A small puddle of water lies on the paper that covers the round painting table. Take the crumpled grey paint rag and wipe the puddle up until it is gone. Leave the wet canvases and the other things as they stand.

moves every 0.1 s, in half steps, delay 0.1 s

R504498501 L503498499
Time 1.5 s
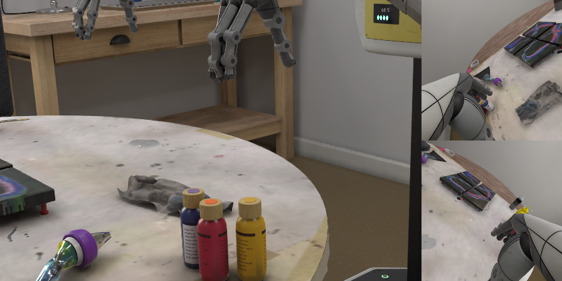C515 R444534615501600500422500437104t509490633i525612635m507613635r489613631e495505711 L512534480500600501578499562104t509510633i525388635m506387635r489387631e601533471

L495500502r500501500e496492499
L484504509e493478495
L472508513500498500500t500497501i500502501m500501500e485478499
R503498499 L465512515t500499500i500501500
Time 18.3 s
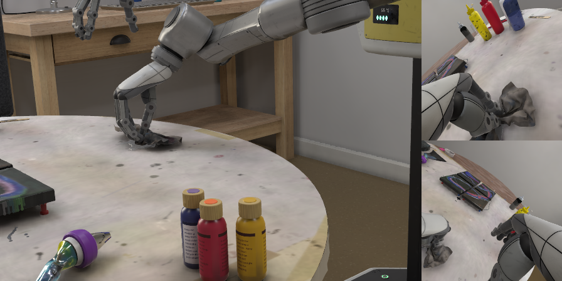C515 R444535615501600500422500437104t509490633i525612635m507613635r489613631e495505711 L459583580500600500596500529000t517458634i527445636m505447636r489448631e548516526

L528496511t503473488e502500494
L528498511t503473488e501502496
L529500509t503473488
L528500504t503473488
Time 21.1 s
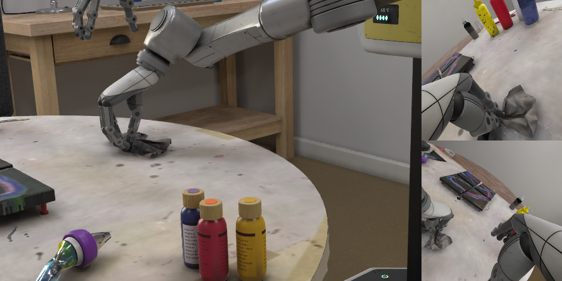C515 R444534615501600500422500437104t509490633i525612635m507613635r489613631e495505711 L453583567501600500596499529000t517458634i527445636m505447636r489448631e549516522

Lt503473488
Lt503473488
Lt503473488
Lt503473488
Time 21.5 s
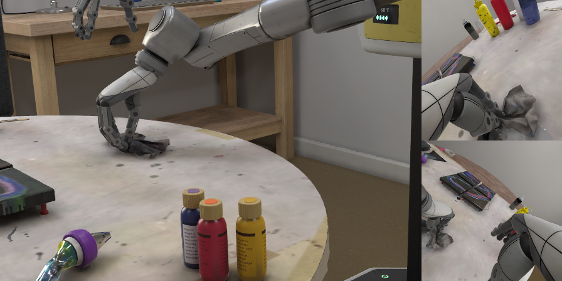C515 R444534615501600500422500437104t509490633i525612635m507613635r489613631e495505711 L453583566501600500596499529000t517458634i527445636m505447636r489448631e549516522

L502498507t503473488
L503498514t503473488
L504498518t503473488e494496517
L505498521t503473488
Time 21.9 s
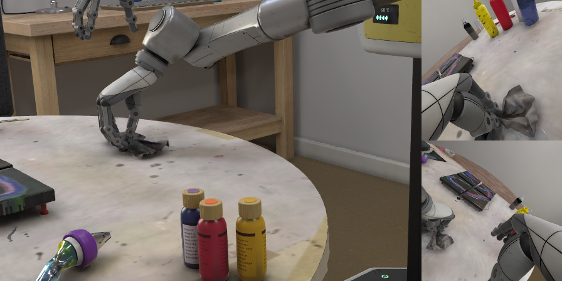C515 R444534615501600500422500437104t509490633i525612635m507613635r489613631e495505711 L453583568501600500596499529000t517458634i527445636m505447636r489448631e548516523

L505498521t503473488
L506498519t503473488
L506498517t503473488
L508498518t503473488e494492515
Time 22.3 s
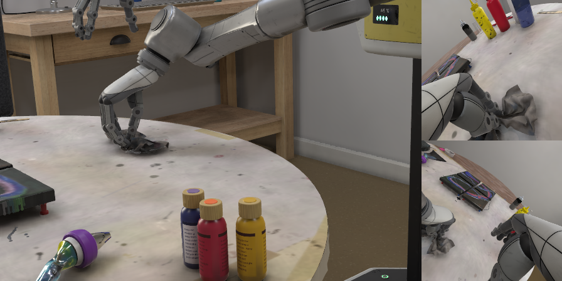C515 R444534615501600500422500437104t509490633i525612635m507613635r489613631e495505711 L453583572501600500596499529000t517458634i527445636m505447636r489448631e548515525

L508498518t503473488e492482516
L510498519t503473488e492482516
L511498517t503473488e496490511
L511498517t503473488
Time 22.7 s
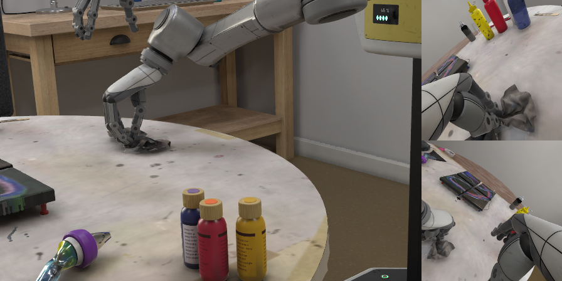C515 R444534615501600500422500437104t509490633i525612635m507613635r489613631e495505711 L454583576500600500596499529000t517458634i527445636m505447636r489448631e547512527

L511498517t503473488
L513496518t503473488
L515496518t503473488
L515496516t503473488
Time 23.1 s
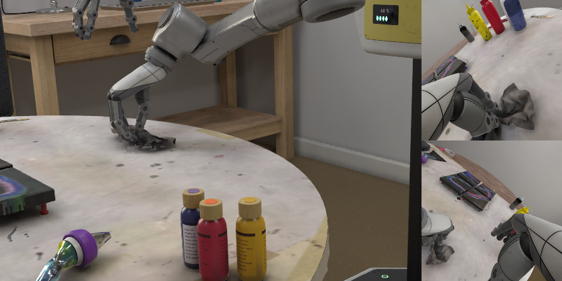C515 R444534615501600500422500437104t509490633i525612635m507613635r489613631e495505711 L456583580500600500596499529000t517458634i527445636m505447636r489448631e546512528

L517498513t503473488
L517498511t503473488
L517498511t503473488
L515498510t503473488
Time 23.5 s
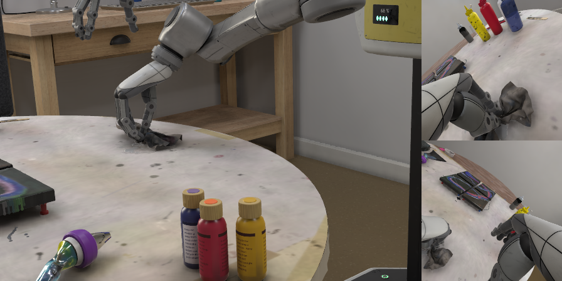C515 R444534615501600500422500437104t509490633i525612635m507613635r489613631e495505711 L459583582500600500596500529000t517458634i527445636m505447636r489448631e546512528

L517498511t503473488
L518498509t503473488
L521498508t503473488
L523498507t503473488
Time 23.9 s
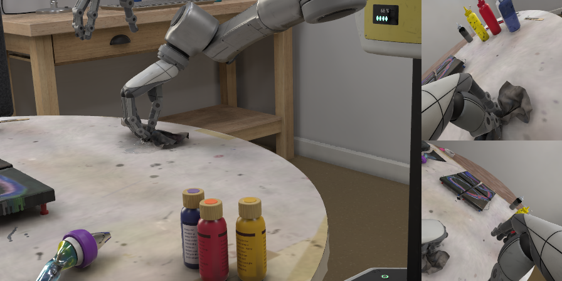C515 R444534615501600500422500437104t509490633i525612635m507613635r489613631e495505711 L462583584500600500596500529000t517458634i527445636m505447636r489448631e546512528

L523498502t503473488e503494493
L523498500t503473488
L520498497t503473488
L519500494t503473488
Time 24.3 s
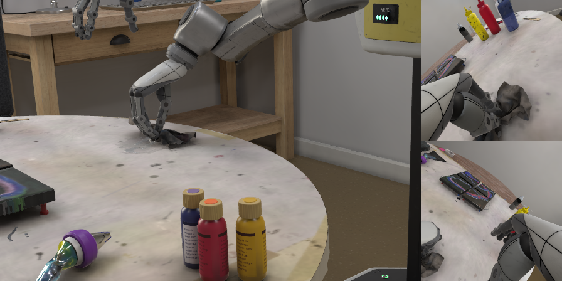C515 R444534615501600500422500437104t509490633i525612635m507613635r489613631e495505711 L467583585500600500596500529000t517458634i527445636m505447636r489448631e547511525

L520498492t503473488
L519498490t503473488
L518498485t503473488
L516500485t503473488
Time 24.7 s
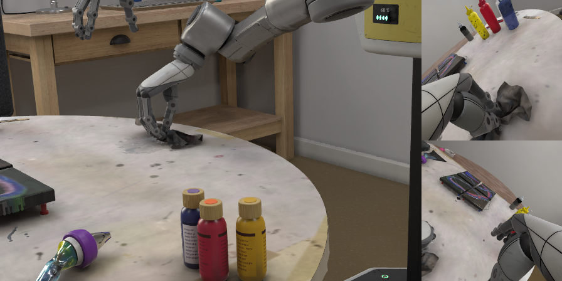C515 R444534615501600500422500437104t509490633i525612635m507613635r489613631e495505711 L470583583500600500596500529000t517458634i527445636m505447636r489448631e548511522

L514498484t503473488
L510496485t503473488
L509496482t503473488
L507498481t503473488
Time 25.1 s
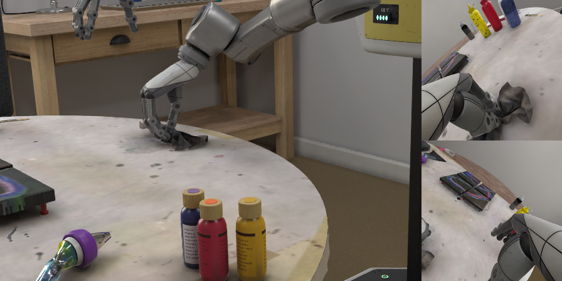C515 R444534615501600500422500437104t509490633i525612635m507613635r489613631e495505711 L472583580500600500596500529000t517458634i527445636m505447636r489448631e549511518

L507498481t503473488
L506496483t503473488
L504496482t503473488e504494491
L501498479t503473488e504494491
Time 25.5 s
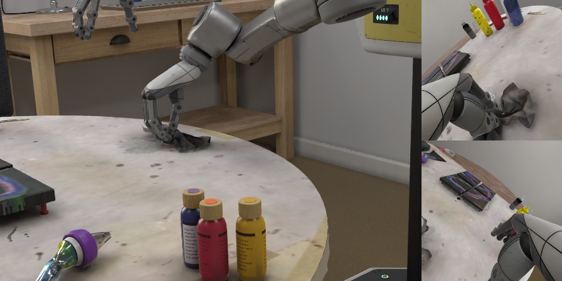C515 R444534615501600500422500437104t509490633i525612635m507613635r489613631e495505711 L473583576500600500596499529000t517458634i527445636m505447636r489448631e551511515

L501498479t503473488e504494491
L501498479t503473488
L499498480t503473488
L496500482t503473488
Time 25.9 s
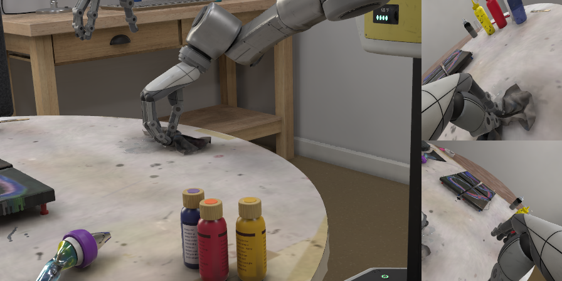C515 R444534615501600500422500437104t509490633i525612635m507613635r489613631e495505711 L473583572500600500596499529000t517458634i527445636m505447636r489448631e552510512

L494500483t503473488
L493498485t503473488
L490498486t503473488
L488498487t503473488
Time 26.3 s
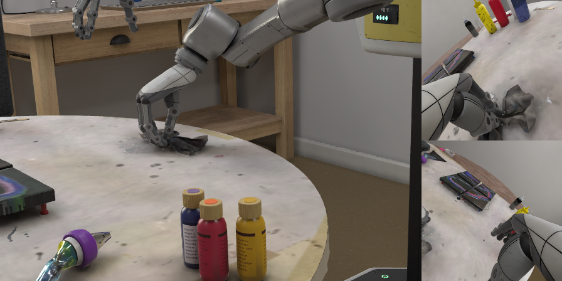C515 R444534615501600500422500437104t509490633i525612635m507613635r489613631e495505711 L471583569501600500596499529000t517458634i527445636m505447636r489448631e553510511

L487498489t503473488
L486496491t503473488
L486496493t503473488
L486496493t503473488
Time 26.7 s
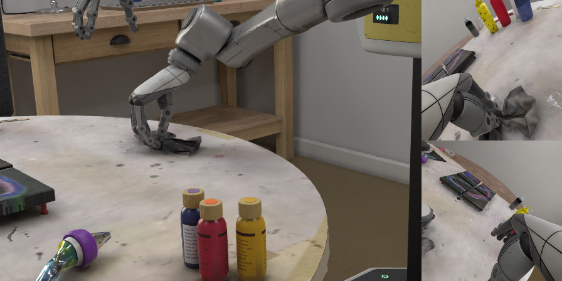C515 R444534615501600500422500437104t509490633i525612635m507613635r489613631e495505711 L468583567501600500596499529000t517458634i527445636m505447636r489448631e553510511

L485498494t503473488
L484498496t503473488
L483496500t503473488
L482496502t503473488
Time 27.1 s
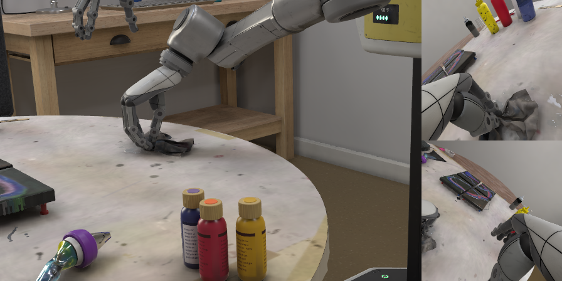C515 R444534615501600500422500437104t509490633i525612635m507613635r489613631e495505711 L464583565501600500596499529000t517458634i527445636m505447636r489448631e552510513

L483496504t503473488
L485496507t503473488
L488498510t503473488
L489500511t503473488e492500522
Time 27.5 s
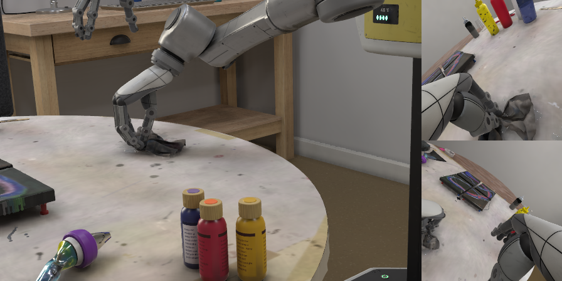C515 R444534615501600500422500437104t509490633i525612635m507613635r489613631e495505711 L460583567501600500596499529000t517458634i527445636m505447636r489448631e550511516

L495498509t503473488
L499496504t503473488
Lt503473488
Lt503473488
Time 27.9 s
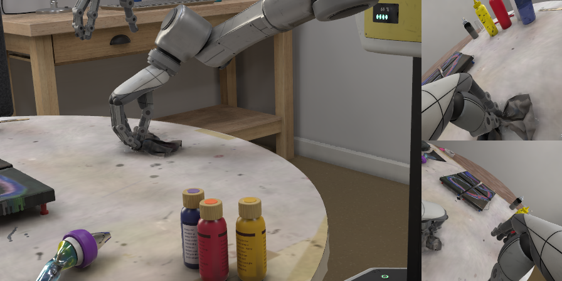C515 R444534615501600500422500437104t509490633i525612635m507613635r489613631e495505711 L458583568501600500596499529000t517458634i527445636m505447636r489448631e549510519

Lt503473488
Lt503473488
L500500504t503473488
L496500511t503473488
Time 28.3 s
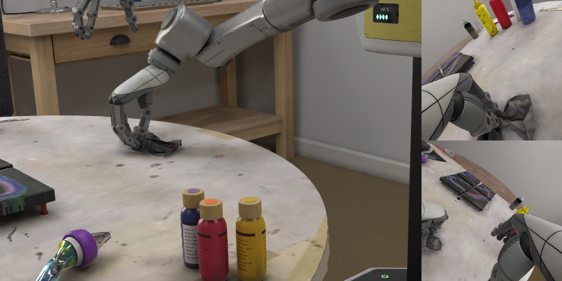C515 R444534615501600500422500437104t509490633i525612635m507613635r489613631e495505711 L458583568501600500596499529000t517458634i527445636m505447636r489448631e549510519

L494500517t503473488
L494498517t503473488
L496498518t503473488
L496498518t503473488
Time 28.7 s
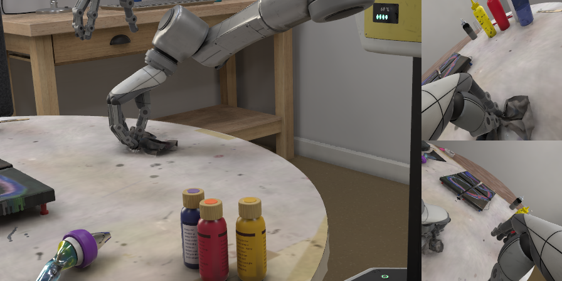C515 R444534615501600500422500437104t509490633i525612635m507613635r489613631e495505711 L457583572501600500596499529000t517458634i527445636m505447636r489448631e548511522

L499496519499500502500t503473488
L503496520t503473488
L506498517t503473488
L509498516t503473488
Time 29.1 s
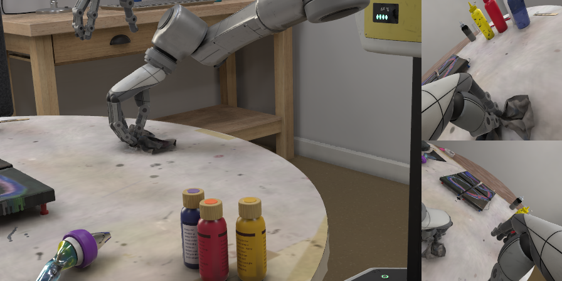C515 R444534615501600500422500437104t509490633i525612635m507613635r489613631e495505711 L456583576500600500596500529000t517458634i527445636m505447636r489448631e547512525

L511498515t503473488
L513498516t503473488
L516496514t503473488
L517496513t503473488e499494504
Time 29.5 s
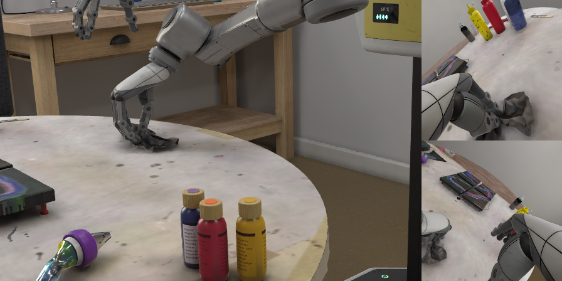C515 R444534615501600500422500437104t509490633i525612635m507613635r489613631e495505711 L458583579500600500596500529000t517458634i527445636m505447636r489448631e547512526

L518496509t503473488
L521498506t503473488
L522498504t503473488
L521498501t503473488
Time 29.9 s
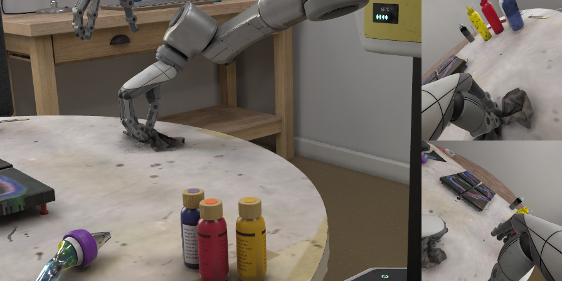C515 R444534615501600500422500437104t509490633i525612635m507613635r489613631e495505711 L462583581500600500596500529000t517458634i527445636m505447636r489448631e547511525

L522498500t503473488
L522500498t503473488
L521500495t503473488
L518498492t503473488
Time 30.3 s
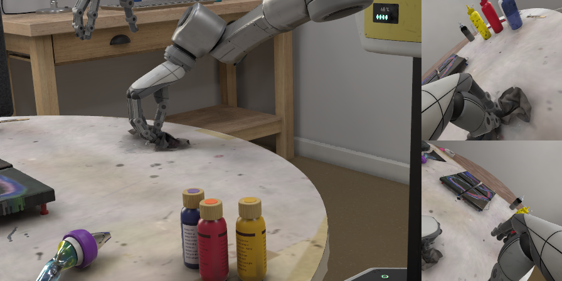C515 R444534615501600500422500437104t509490633i525612635m507613635r489613631e495505711 L465583580500600500596500529000t517458634i527445636m505447636r489448631e548511523

L518496487t503473488
L514496484t503473488
L511498483t503473488
L509500482t503473488
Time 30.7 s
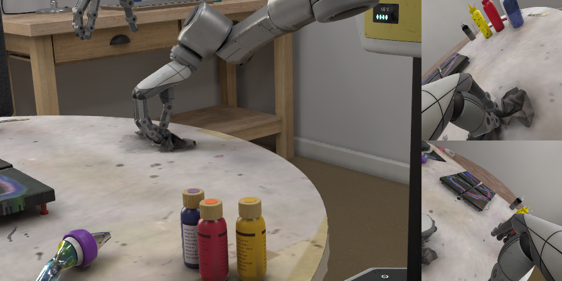C515 R444534615501600500422500437104t509490633i525612635m507613635r489613631e495505711 L468583578500600500596500529000t517458634i527445636m505447636r489448631e549511519

L506500483t503473488
L503498482t503473488
L499498480t503473488e503494493
L499496480t503473488
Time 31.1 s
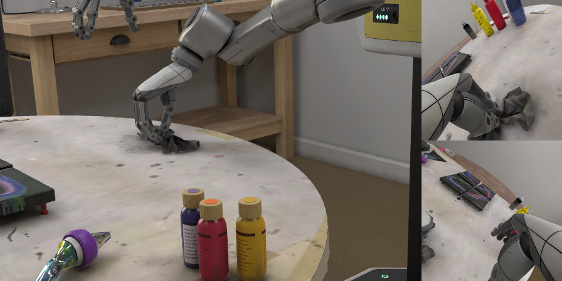C515 R444534615501600500422500437104t509490633i525612635m507613635r489613631e495505711 L469583574500600500596500529000t517458634i527445636m505447636r489448631e550511516

L496496482t503473488
L496498483t503473488
L494498483t503473488
L492496482t503473488
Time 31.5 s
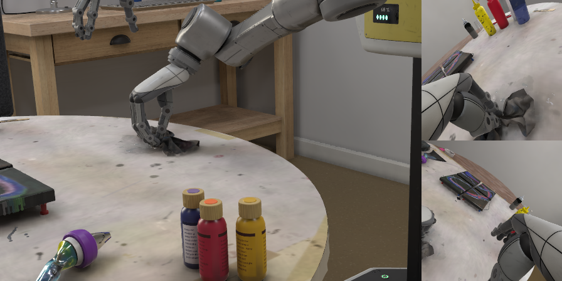C515 R444534615501600500422500437104t509490633i525612635m507613635r489613631e495505711 L467583570500600500596500529000t517458634i527445636m505447636r489448631e551510514

L490496481t503473488
L489496485t503473488
L488498487t503473488
L488498487t503473488
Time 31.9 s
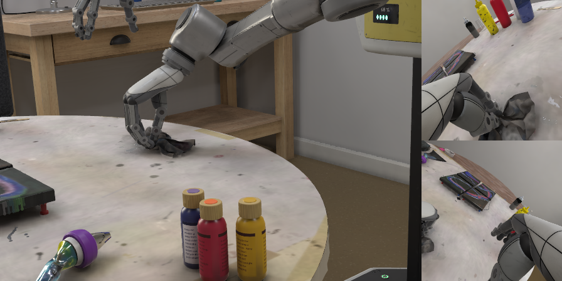C515 R444534615501600500422500437104t509490633i525612635m507613635r489613631e495505711 L465583567500600500596500529000t517458634i527445636m505447636r489448631e551510513

L490498488t503473488
L490498488t503473488
L489498489t503473488
L487498489t503473488
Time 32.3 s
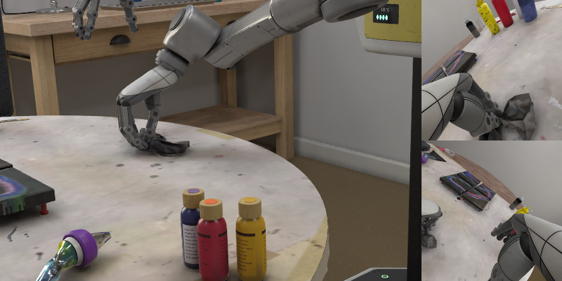C515 R444534615501600500422500437104t509490633i525612635m507613635r489613631e495505711 L462583564500600500596500529000t517458634i527445636m505447636r489448631e551510514

L487498489t503473488
L487498489t503473488e494498511
L487498489t503473488
L486496491t503473488
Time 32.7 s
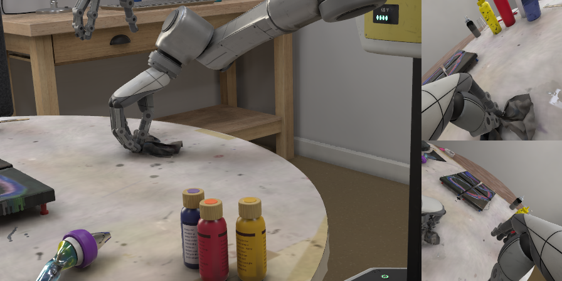C515 R444535615501600500422500437104t509490633i525612635m507613635r489613631e495505711 L459583562500600500596500529000t517458634i527445636m505447636r489448631e551510515

L487496489t503473488
L486496491t503473488
L486496491t503473488
L486496493t503473488
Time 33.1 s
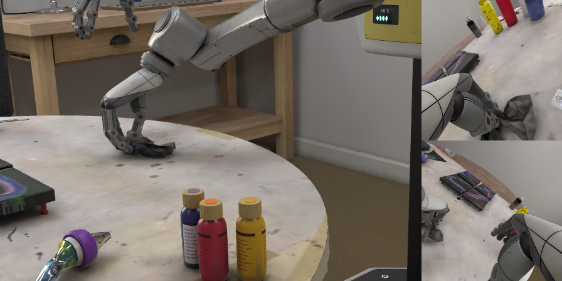C515 R444534615501600500422500437104t509490633i525612635m507613635r489613631e495505711 L455583560500600500596500529000t517458634i527445636m505447636r489448631e550510516

L491496495t503473488
L499498497t503473488
Lt503473488
L503498499t503473488
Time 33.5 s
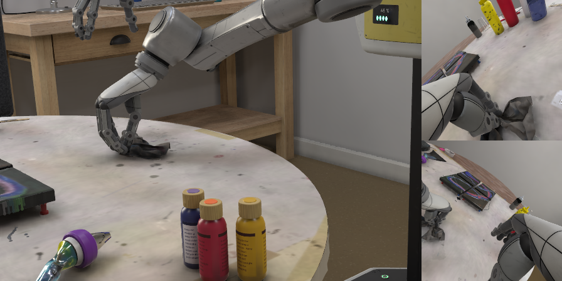C515 R444534615501600500422500437104t509490633i525612635m507613635r489613631e495505711 L453583559500600500596500529000t517458634i527445636m505447636r489448631e550511517

Lt503473488
Lt503473488
Lt503473488
L500498504500502500500t503473488
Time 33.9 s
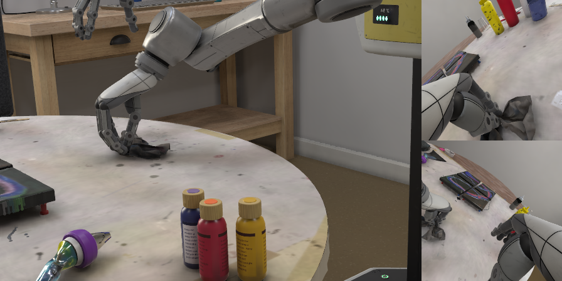C515 R444534615501600500422500437104t509490633i525612635m507613635r489613631e495505711 L453583559500600500596500529000t517458634i527445636m505447636r489448631e550511517

L498496512t503473488
L495496519500504500500t503473488
L492496521500504500500t503473488
L492498521500504500500t503473488
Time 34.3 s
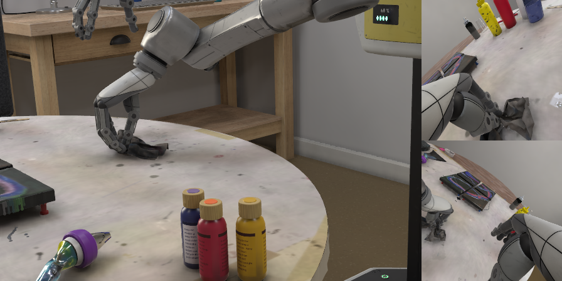C515 R444534615501600500422500437104t509490633i525612635m507613635r489613631e495505711 L452583562501600500596499527000t517458634i527445636m505447636r489448631e549511519

L492500521499504502500t503473488
L495500519499504502500t503473488
L497500518500504500500t503473488e494500521
L497498518502504501500t503473488e492498521
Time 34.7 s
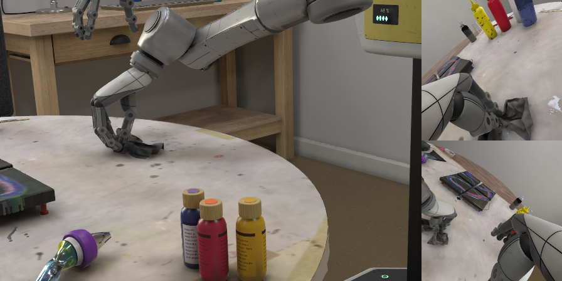C515 R444534615501600500422500437104t509490633i525612635m507613635r489613631e495505711 L450583566500600500597500524000t517458634i527445636m505447636r489448631e548512523

L497498520502504501500t503473488
L496498522499504502500t503473488
L496498522499504502500t503473488
L499498521500504500500t503473488
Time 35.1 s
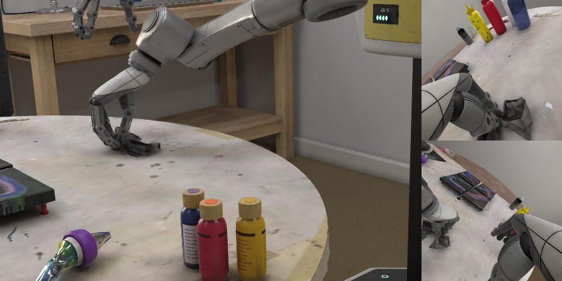C515 R444534615501600500422500437104t509490633i525612635m507613635r489613631e495505711 L449583570500600500598500522000t517458634i527445636m505447636r489448631e547511527

L499498521500504500500t503473488
L499498521500504500500t503473488
L501498520500504500500t503473488
L505498521500504500500t503473488
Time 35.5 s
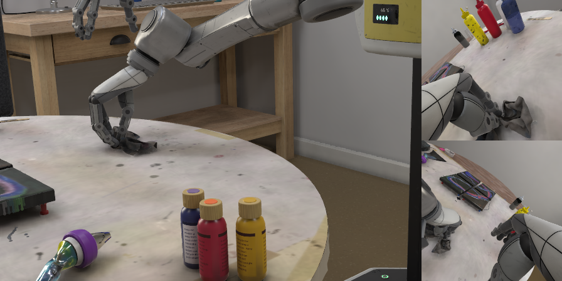C515 R444534615501600500422500437104t509490633i525612635m507613635r489613631e495505711 L448583575500600500598500519000t517458634i527445636m505447636r489448631e546512530

L506498524500504500500t503473488
L509498522500504500500t503473488
L511498521t503473488
L511498521502502501500t503473488
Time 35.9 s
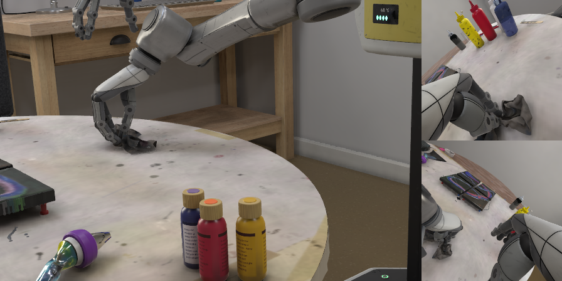C515 R444534615501600500422500437104t509490633i525612635m507613635r489613631e495505711 L449583579501600500599499516000t517458634i527445636m505447636r489448631e545512532

L509496521t503473488
L510496519t503473488
L514498520t503473488
L514498520t503473488
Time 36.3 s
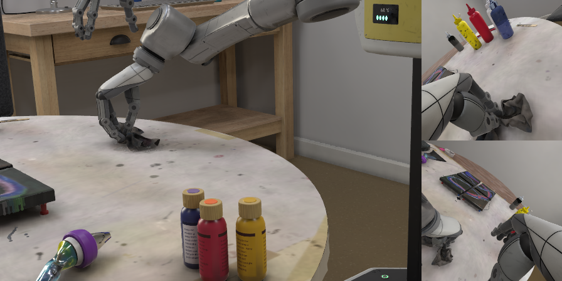C515 R444534615501600500422500437104t509490633i525612635m507613635r489613631e495505711 L450583583501600501599499515000t517458634i527445636m505447636r489448631e545512533

L515498518t503473488e498496510
L516496514t503473488
L519496513t503473488
L519496511t503473488
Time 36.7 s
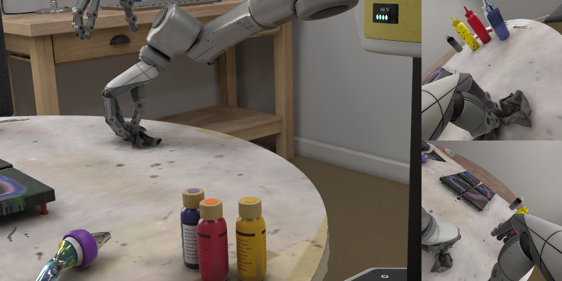C515 R444534615501600500422500437104t509490633i525612635m507613635r489613631e495505711 L453583587500600501599499515000t517458634i527445636m505447636r489448631e545511534

L520498510t503473488
L520498510t503473488
L522498508t503473488
L524498505t503473488
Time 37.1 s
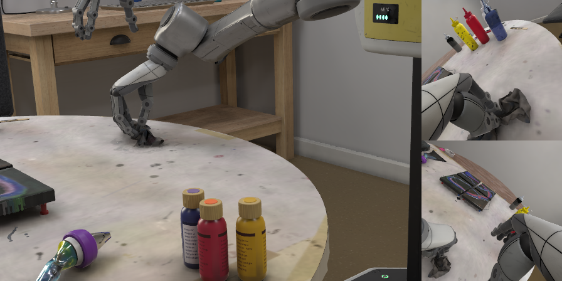C515 R444534615501600500422500437104t509490633i525612635m507613635r489613631e495505711 L457583589500600501599500515000t517458634i527445636m505447636r489448631e545511533

L525498503t503473488
L523498500t503473488
L523500500t503473488
L523500500t503473488
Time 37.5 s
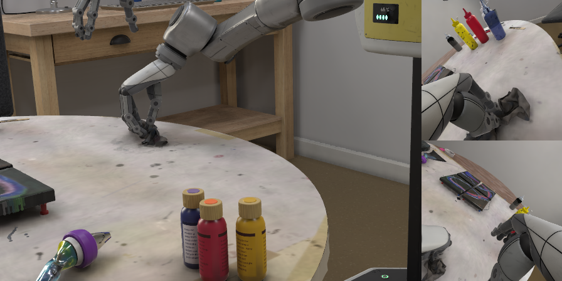C515 R444534615501600500422500437104t509490633i525612635m507613635r489613631e495505711 L461583590500600501599500515000t517458634i527445636m505447636r489448631e546511530

L523500500t503473488
L524498498t503473488e501494492
L524498498t503473488
L523498496t503473488
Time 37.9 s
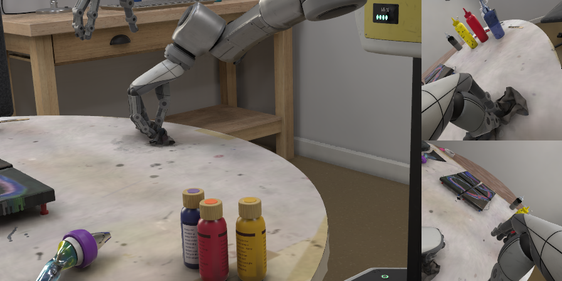C515 R444534615501600500422500437104t509490633i525612635m507613635r489613631e495505711 L465583590500600501599500515000t517458634i527445636m505447636r489448631e547511527

L524498494t503473488
L524498494t503473488
L524498494t503473488
L523498489t503473488
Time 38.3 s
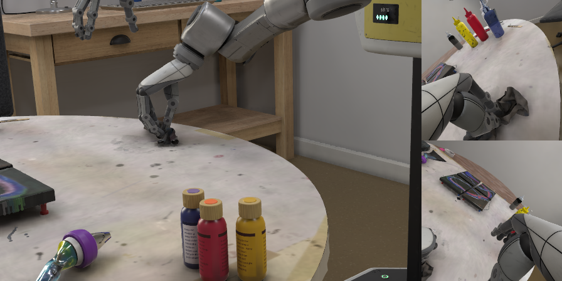C515 R444534615501600500422500437104t509490633i525612635m507613635r489613631e495505711 L470583589500600501599500515000t517458634i527445636m505447636r489448631e548510523

L523498489t503473488
L522498487t503473488
L518498485t503473488
L517498483t503473488
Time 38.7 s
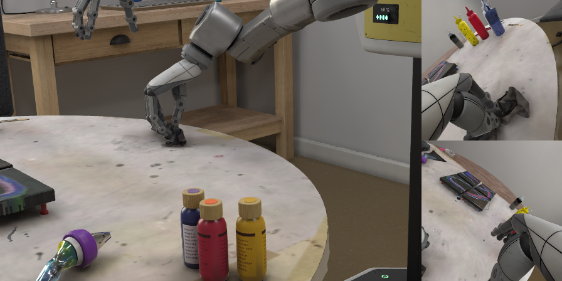C515 R444534615501600500422500437104t509490633i525612635m507613635r489613631e495505711 L474583586500600501599500515000t517458634i527445636m505447636r489448631e549510519

L515498482t503473488
L513498481t503473488e506492485
L511498481t503473488
L511498483t503473488
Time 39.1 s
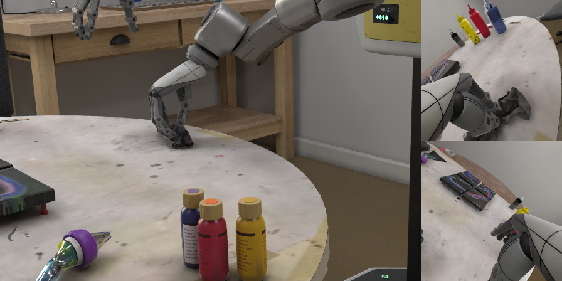C515 R444534615501600500422500437104t509490633i525612635m507613635r489613631e495505711 L476583583500600501599500515000t517458634i527445636m505447636r489448631e551510515

L510498480t503473488
L508498479t503473488
L508496479t503473488
L504496478t503473488
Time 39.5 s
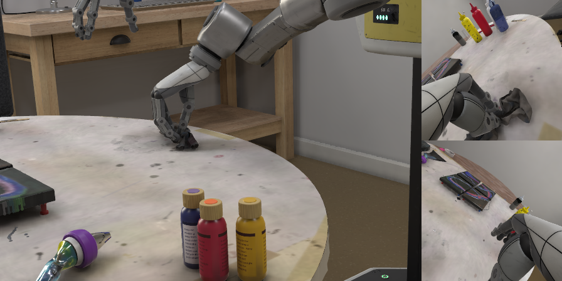C515 R444534615501600500422500437104t509490633i525612635m507613635r489613631e495505711 L478583579500600501599499515000t517458634i527445636m505447636r489448631e552509512

L502498477t503473488
L500498478t503473488
L500498478t503473488
L500496483t503473488
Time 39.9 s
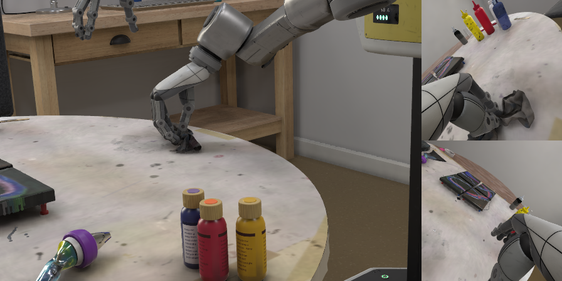C515 R444534615501600500422500437104t509490633i525612635m507613635r489613631e495505711 L478583574501600501599499515000t517458634i527445636m505447636r489448631e554509508

Lt503473488
Lt503473488
Lt503473488
Lt503473488
